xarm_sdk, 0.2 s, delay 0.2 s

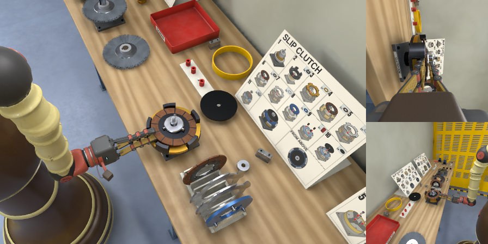R 553 -20 98, 94 34 -4, 3 1 100, 10. Base. Camera 609 -535 962, 5 53 -84, 99 -10 0
arm.set_servo_cartesian([553.0, -20.2, 97.7, 92.1, 0.1, 109.8])
arm.set_gripper_position(64)
base.move(0.0, 0.0, 0.0)

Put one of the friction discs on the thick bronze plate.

arm.set_servo_cartesian([538.4, -25.3, 97.0, 92.1, 0.1, 109.8])
base.move(-0.2, -0.1, 0.0)
